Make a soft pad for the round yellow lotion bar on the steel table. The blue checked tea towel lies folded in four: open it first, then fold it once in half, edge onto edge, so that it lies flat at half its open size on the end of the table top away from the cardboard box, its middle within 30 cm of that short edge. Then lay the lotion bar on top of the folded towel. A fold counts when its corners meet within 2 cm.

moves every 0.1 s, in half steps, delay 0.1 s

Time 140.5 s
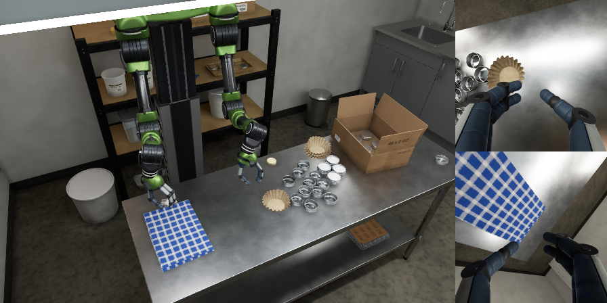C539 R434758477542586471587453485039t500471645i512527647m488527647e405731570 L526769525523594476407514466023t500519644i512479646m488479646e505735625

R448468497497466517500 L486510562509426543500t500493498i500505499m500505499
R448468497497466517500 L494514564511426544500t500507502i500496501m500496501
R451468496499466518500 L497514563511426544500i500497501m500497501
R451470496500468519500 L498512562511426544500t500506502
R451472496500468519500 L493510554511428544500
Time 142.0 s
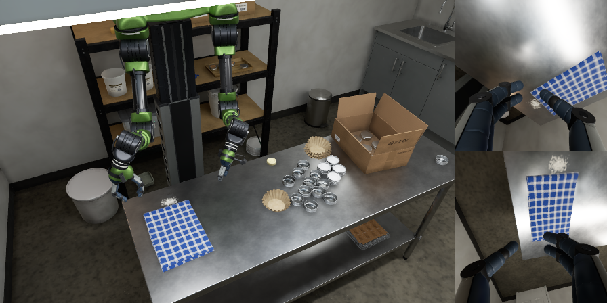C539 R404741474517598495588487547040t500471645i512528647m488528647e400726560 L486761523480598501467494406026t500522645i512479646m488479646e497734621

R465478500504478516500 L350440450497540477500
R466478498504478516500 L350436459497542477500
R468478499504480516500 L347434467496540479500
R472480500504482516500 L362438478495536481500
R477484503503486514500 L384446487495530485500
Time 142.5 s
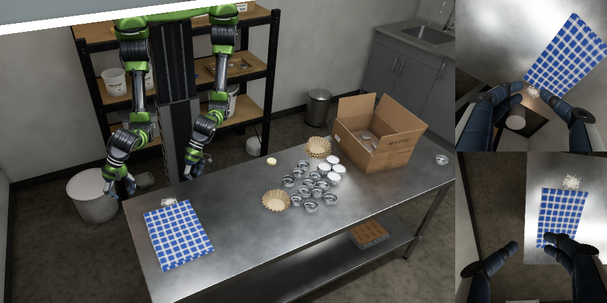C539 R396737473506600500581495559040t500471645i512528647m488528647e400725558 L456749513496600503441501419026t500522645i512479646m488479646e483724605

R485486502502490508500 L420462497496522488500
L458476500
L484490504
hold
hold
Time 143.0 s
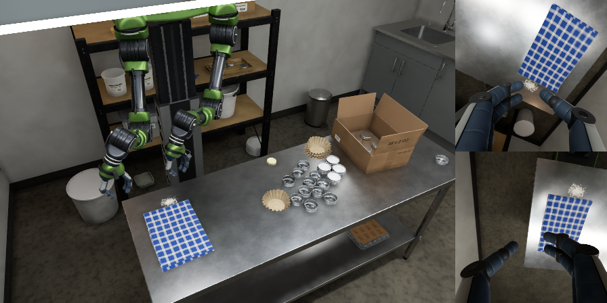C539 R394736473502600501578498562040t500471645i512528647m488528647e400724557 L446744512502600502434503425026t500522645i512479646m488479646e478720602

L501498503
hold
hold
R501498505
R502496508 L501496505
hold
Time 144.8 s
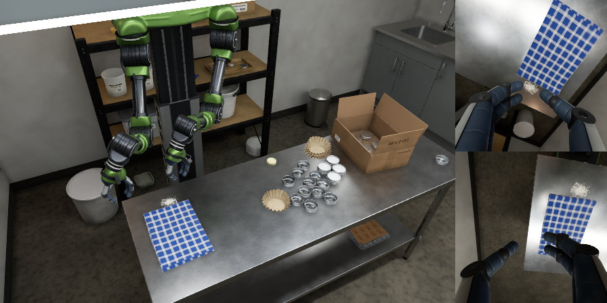C539 R394745473502600501578498562040t500471645i512528647m488528647e399733558 L446753512502600502434503425026t500522645i512479646m488479646e478729602

R501558505e502554501 L500558504e501554498
R501552505e501552498 L500552504e501552498
R502550504e501552498 L500550504e500552496
R501550503e502552497 L501550503e500552496
R501552503e502552497 L502552501e500552496
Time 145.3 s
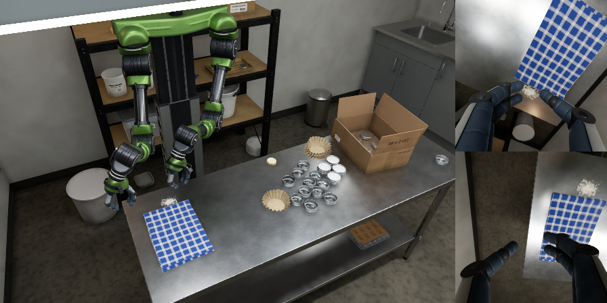C539 R394757473502600501578498562040t500471645i512528647m488528647e399744558 L446765513502600502434503425026t500522645i512479646m488479646e478740603

R501554503e501554498 L502554501e502552497
R501550503e501552498 L502552504e502552497
R501550503e501552498 L502550504e501552498
R501550503e502552497 L502550504e501552498
R501552503e501554498 L501552503e499552497
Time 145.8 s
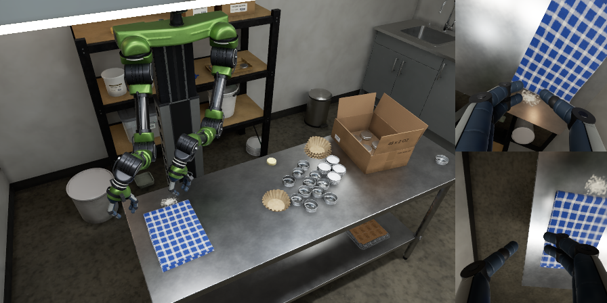C539 R394768473502600501578498562040t500471645i512528647m488528647e399756558 L446776512502600502434502425026t500522645i512479646m488479646e478752603

R501552503e501554498 L501554503e499552497
R501552503e501554498 L501554503e499552497
R501552503e501554498 L501552503e501552498
R502550504e502552497 L501550503e500552496
R502542504e501550494 L501542503e499550495
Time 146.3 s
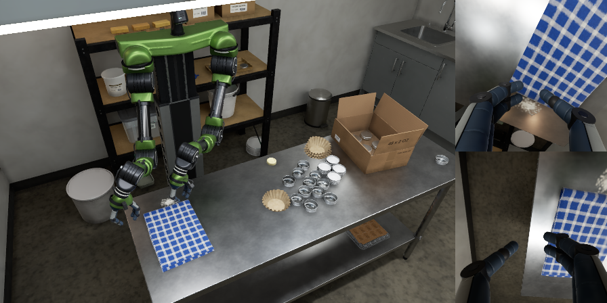C539 R394780473502600501578498562040t500471645i512528647m488528647e399767558 L446787512502600502434503425026t500522645i512479646m488479646e478763603

R501530503e502540492 L501530503e500540493
R501516503 L501516503
hold
hold
hold
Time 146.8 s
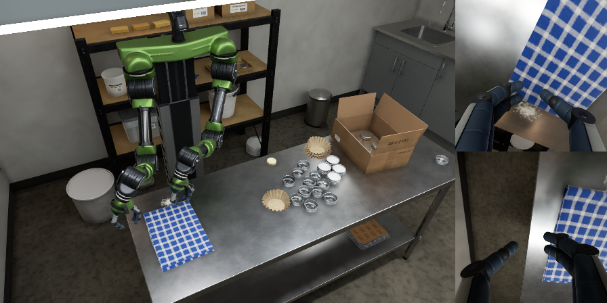C539 R394783473502600501578498562040t500471645i512528647m488528647e400772557 L446791512502600501434502425026t500522645i512479646m488479646e478768602

L499530509
L497558512
L496576514
L497572512
L498562511
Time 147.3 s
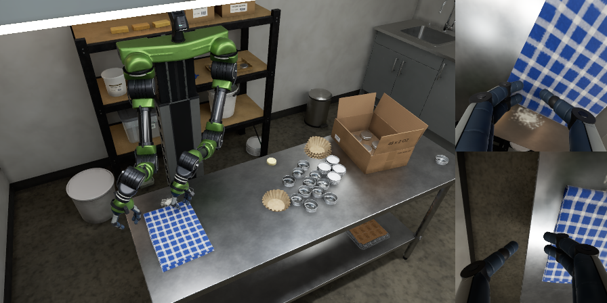C539 R394784473502600501578498562040t500471645i512528647m488528647e399772557 L445802514502600502434503425026t500522645i512479646m488479646e478771606

L500550507
L501536505
L501522503
L501512503
hold
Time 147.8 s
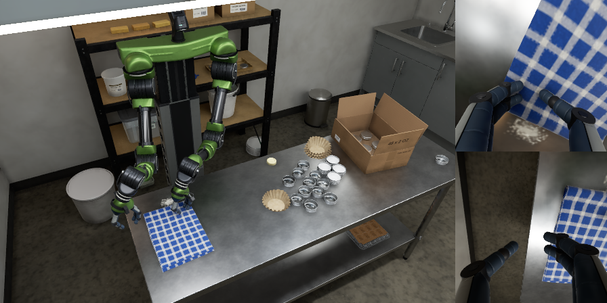C539 R394784473502600501578498562040t500471645i512528647m488528647e399772557 L445808514502600501434502425025t500521645i512479646m488479646e479772608

hold
L508508519
L513506533
L521506555t500501501
L528504570t500501501
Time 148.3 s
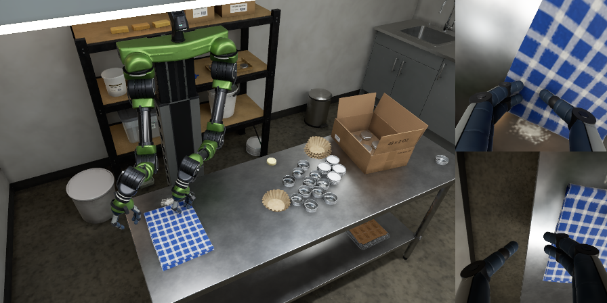C539 R394784473502600501578498562040t500471645i512528647m488528647e399772557 L446808518502600501434502425026t500522645i512480646m488480646e480775611

L532504580
L534506583m500499501
L533506585
L531506584
L531506584t500499500
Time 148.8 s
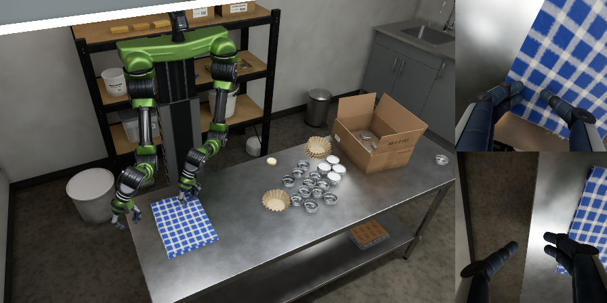C539 R394784473502600501578498562040t500471645i512528647m488528647e399772557 L452808533501600500434501425026t500523646i512480646m488480647e484782625

L531506584
L533506585i500499500m500498500
L532504582t500499500i500499501
L528504573i500498501
L523504558m500498501
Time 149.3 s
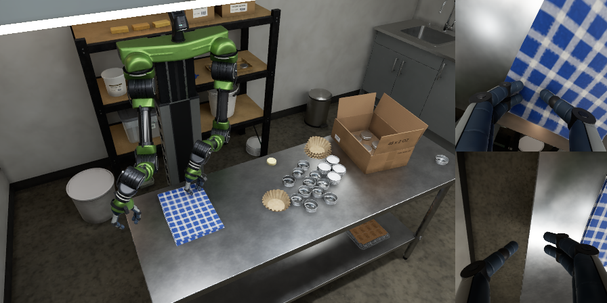C539 R394784473502600501578498562040t500471645i512528647m488528647e399772557 L458808549501600500434501425026t500522646i512479647m488479646e488787638

L515504537
Lt500499500
hold
hold
Li500499500
hold
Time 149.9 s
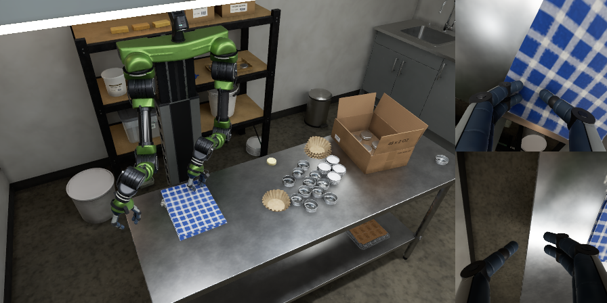C539 R394784473502600501578498562040t500471645i512528647m488528647e399772557 L459808553502600501434502425026t500522645i512479647m488479647e489788642

L501490505m500499500
L501462505502502501500
L499436483502506501500
L495420443500508500500i500501500m500501500
L491428402500510500500t500501500
L488446369500510500500
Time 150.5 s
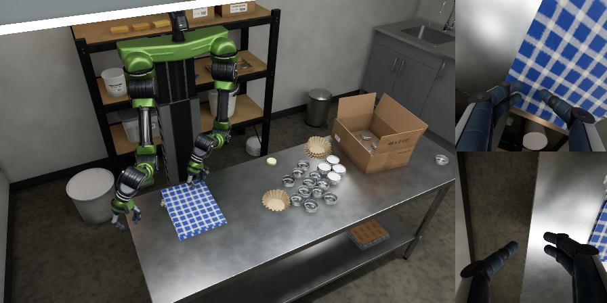C539 R394784473502600501578498562040t500471645i512528647m488528647e399772557 L459798548502600501432502427026t500521645i512479647m488478647e487785630

L486464352500510500500
L486476345499510502500
L486484345499510502500
L484488344497510501500
L484490344497510501500
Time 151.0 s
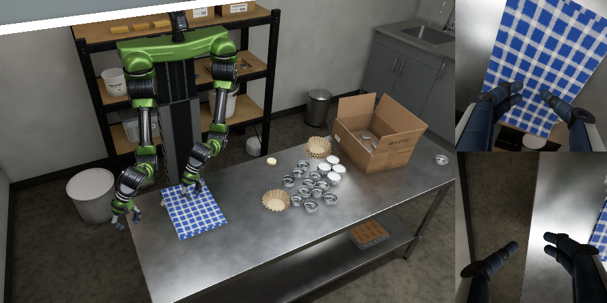C539 R394784473502600501578498562040t500471645i512528647m488528647e399772557 L456792520501600503427503432026t500522646i512479647m488479647e483773608

L485490342497510501500
L486492356496508502500
L489492382496506502500
L493494419
L498496457
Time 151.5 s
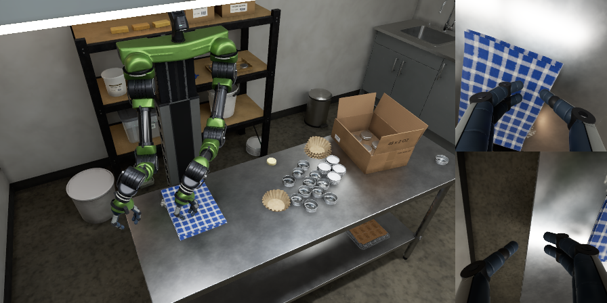C539 R394784473502600501578498562040t500471645i512528647m488528647e399772557 L453791489501600503423503437026t500522646i512479647m488479647e481749584

L499498486497502501500
hold
hold
hold
L501528503
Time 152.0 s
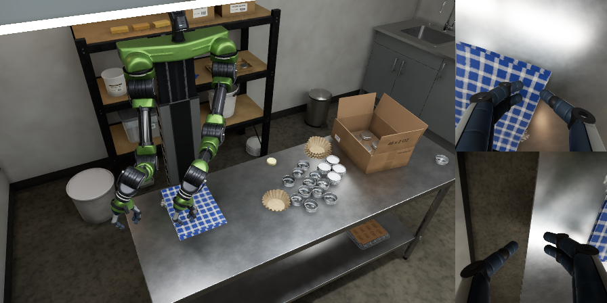C539 R394784473502600501578498562040t500471645i512528647m488528647e399772557 L453791483501600502422502438026t500522646i512479647m488479647e480742579

L500556504
L499572506500502500500
L499570506
L499558506498502499500
L500546504
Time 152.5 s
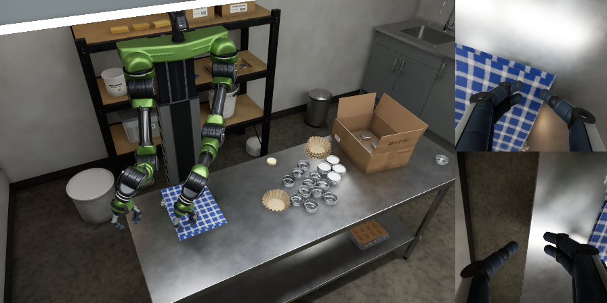C539 R394784473502600501578498562040t500471645i512528647m488528647e399772557 L453802484501600502421502438026t500522646i512479647m488479647e480742579

L501532505
L502520504
L501510505
hold
L501504505
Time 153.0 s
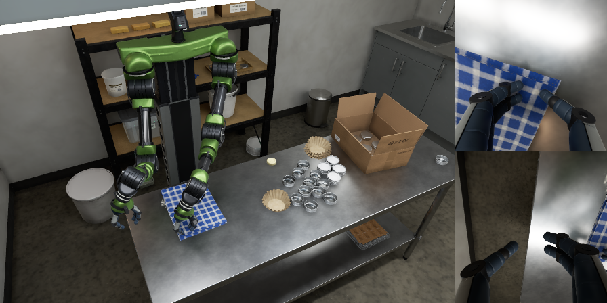C539 R394784473502600501578498562040t500471645i512528647m488528647e399772557 L453807484501600501421502438026t500522645i512479647m488479647e480742579

hold
hold
Lt500497501i500504500m500505500
Lt500496501i500505500
Lt500498500i500501500m500501500
Lt500494498i500506498m500505498
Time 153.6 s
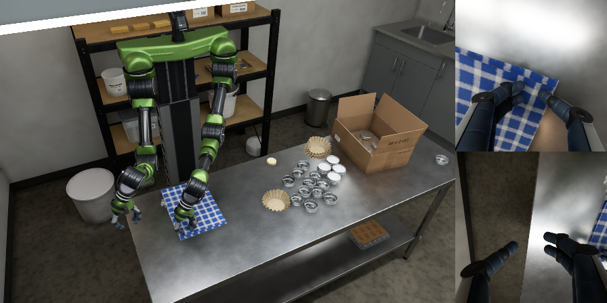C539 R394784473502600501578498562040t500471645i512528647m488528647e399772557 L452807483501600501421501438020t500519646i512482647m488483647e480742579

Lt500488496i500510497m500510497
L503502507t500485494i500513496m500513496
hold
Lt500495499i500505499m500505499
Lt500500501i500502500m500501500
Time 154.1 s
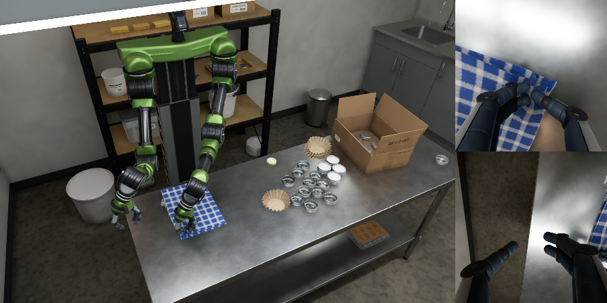C539 R394784473502600501578498562040t500471645i512528647m488528647e399772557 L453808484501600501421502438000t500508642i512490645m488492644e480742579

Lt500502502i500501501m500499501
hold
Lt500503502i500500501m500498501
hold
Li500499500
Lt500502501m500499501
Lt500502501i500498500m500498501
L501498505t500506501i500495501m500494501
Lt500510501i500490501m500490500
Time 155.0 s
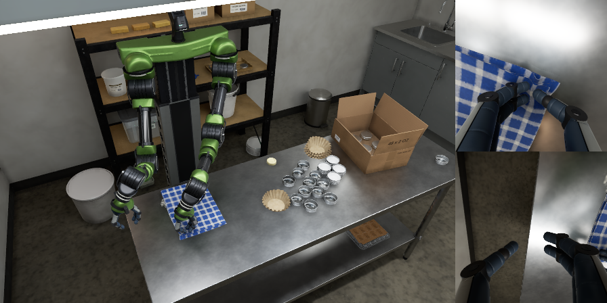C539 R394784473502600501578498562040t500471645i512528647m488528647e399772557 L453808484501600501421502438005t500511644i512489646m488489646e480742579

Lt500511501i500490501m500490500
Lt500510501i500490501
Lt500508501i500492500
L500494504t500506501i500494500
L500488504t500505501
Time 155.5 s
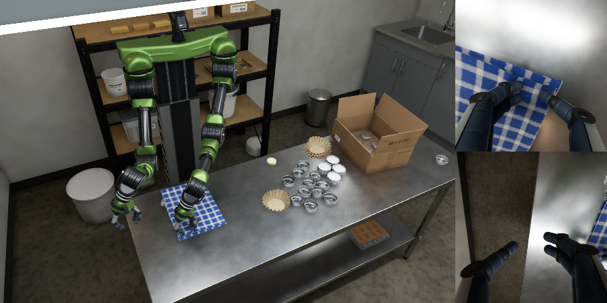C539 R394784473502600501578498562040t500471645i512528647m488528647e399772557 L453807484501600501421502438028t500523645i512477646m488478646e480742579

L497482512t500502500
L490482529t500493498i500505499m500505499
L484488546t500486496i500510498m500509498
L479496555t500499500i500502500m500499500
L482504550t500504502i500499501m500496501
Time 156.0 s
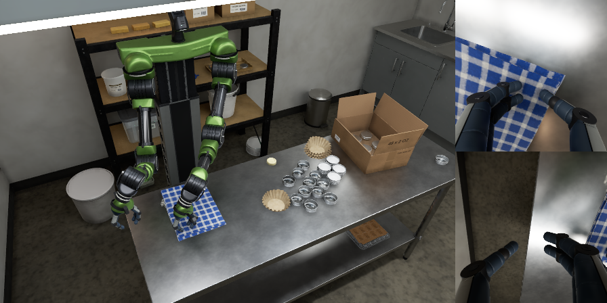C539 R394784473502600501578498562040t500471645i512528647m488528647e399772557 L451805487501600501421502438021t500519644i512479645m488482646e480748583

L489510533
L495512516
L499510506
L501506503
hold
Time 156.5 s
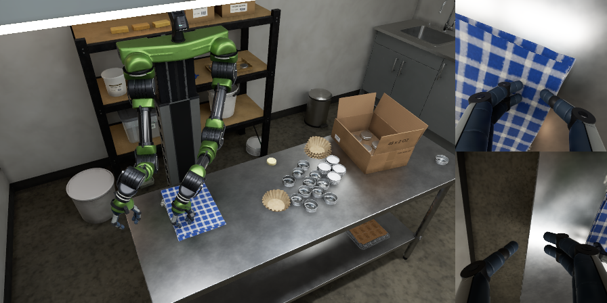C539 R394784473502600501578498562040t500471645i512528647m488528647e399772557 L449807493502600501421502438027t500523646i512479646m488479646e479755588

hold
hold
hold
L501500503t500495500i500504500m500504500
Lm500505500
Lt500495500i500505500m500505500
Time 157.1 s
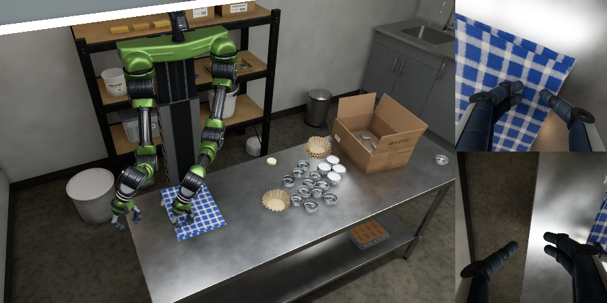C539 R394784473502600501578498562040t500471645i512528647m488528647e399772557 L449807493501600501421502438021t500520646i512481646m488481647e479755588

Lt500496498m500503499
Lt500490496i500507498m500507498
Lt500486494i500510496m500510496
Lt500489496
Lt500507503i500496502m500496502
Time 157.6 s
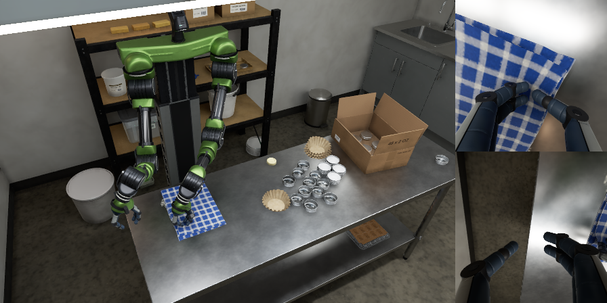C539 R394784473502600501578498562040t500471645i512528647m488528647e399772557 L449808493501600501421502438000t500506641i512491643m488491643e479755588

Lt500511505
Lm500493503
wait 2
Lt500502500
L501498503t500496500i500505500m500505500
L501496503
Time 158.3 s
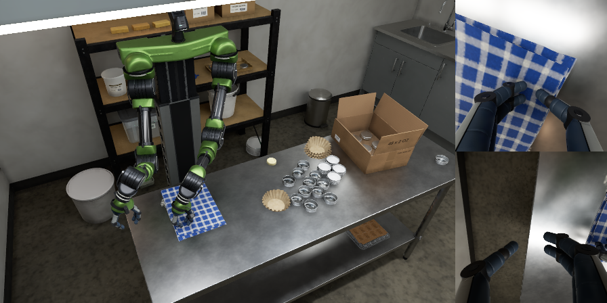C539 R394784473502600501578498562040t500471645i512528647m488528647e399772557 L449808493501600501421502438014t500516645i512485647m488485647e479755588

Li500505500m500505500
Lt500496500i500505500m500505500
L501496503t500496500i500505500m500505500
Lt500496500i500505500m500505500
Lt500496500i500505500m500505500
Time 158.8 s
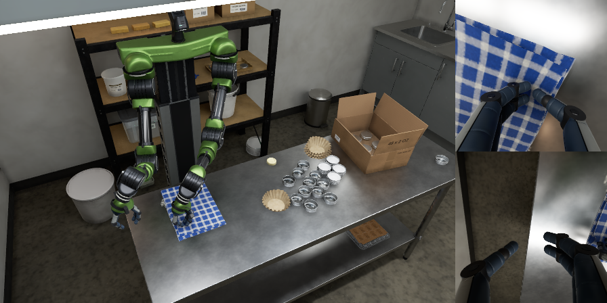C539 R394784473502600501578498562040t500471645i512528647m488528647e399772557 L449807492501600501421502438000t500510645i512493647m488492647e479754588

Lt500495500i500505500m500505500
Lt500495500i500505500m500505500
Lt500495500m500504500
Lt500497498i500504498m500504498
Lt500490495i500509496m500509496
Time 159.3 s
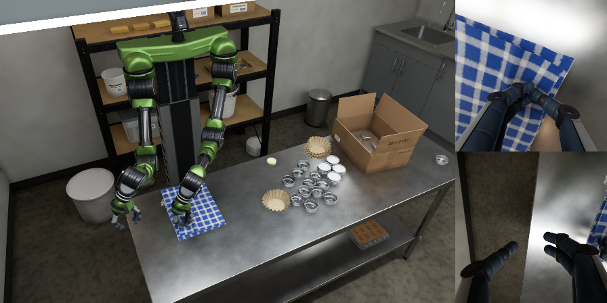C539 R394784473502600501578498562040t500471645i512528647m488528647e399772557 L449807492501600501421502438000t500504645i512499647m488498647e479754588

Lt500485492i500513494m500513494
Lt500484492i500514494m500513494
Li500513494
Lm500512494
L502496504i500512494
L502490504501500498500t500494496i500503497m500504497
L503480502t500509499i500488499m500489499
L505476496t500520501i500481500m500481500
L510476487t500520501i500482500m500479500
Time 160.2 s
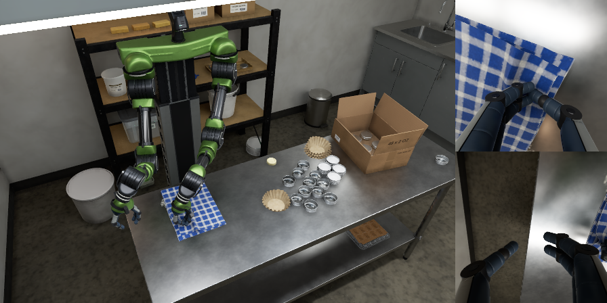C539 R394784473502600501578498562040t500471645i512528647m488528647e399772557 L449805492502600502421503438004t500512644i512491646m488491646e479754587

L515482479499500502500i500486501m500485501
L518490474i500492500
L519500476
L516506481
L511510490
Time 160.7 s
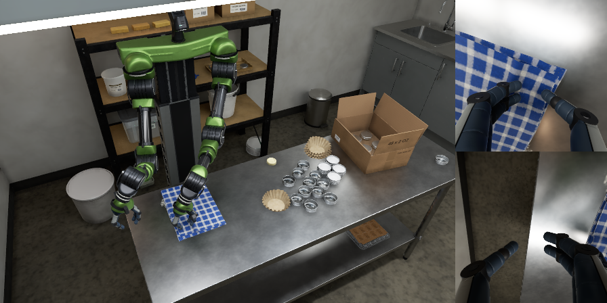C539 R394784473502600501578498562040t500471645i512528647m488528647e399772557 L452804487502600502421502439032t500525645i512476646m488476647e480748583

L505510496
L502512501
L501510503
L501508503
L501506503
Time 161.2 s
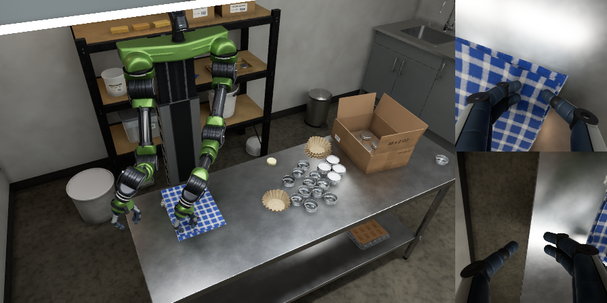C539 R394784473502600501578498562040t500471645i512528647m488528647e399772557 L453806486502600502421502439032t500525645i512476646m488476647e480747582

hold
hold
hold
Lt500497500i500504500m500504500
Lt500496500m500505500
Lt500496500i500504500m500505500
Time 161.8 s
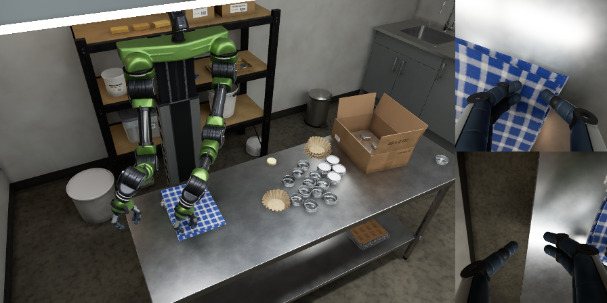C539 R394784473502600501578498562040t500471645i512528647m488528647e399772557 L453807486501600501421502438027t500523645i512479646m488479647e480747582

Lt500496500i500504500m500504500
Li500502499m500502499
Lt500492497i500506498m500507498
Lt500498500i500502500m500501500
Lt500497499i500502500m500503499
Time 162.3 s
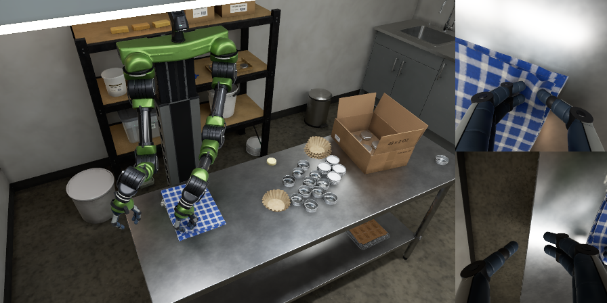C539 R394784473502600501578498562040t500471645i512528647m488528647e399772557 L453807486502600501421502438015t500516644i512484646m488485646e480747582

Lt500502502i500499501m500498501
Li500499501
Lt500498501i500503501m500503501
Lt500496500
L501498503501500498500t500495500i500505500m500505500
Lt500495500i500505500m500505500
Lt500495500i500505500m500505500
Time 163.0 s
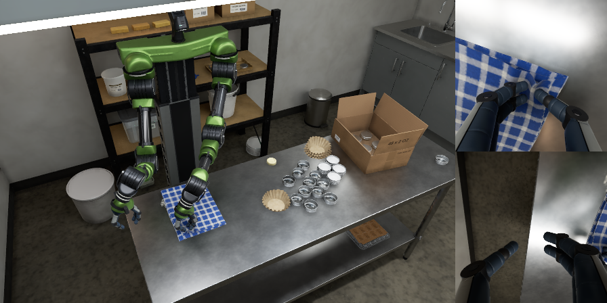C539 R394784473502600501578498562040t500471645i512528647m488528647e399772557 L453807486502600502421503438007t500512645i512488647m488489647e480746582

L501498505t500495500i500505500m500505500
L501498505t500495500i500506500m500505500
Lt500495500i500506500m500505500
Lt500494499i500507499m500506499
Lt500498499i500508499m500506500
Lt500491496i500508496m500506497
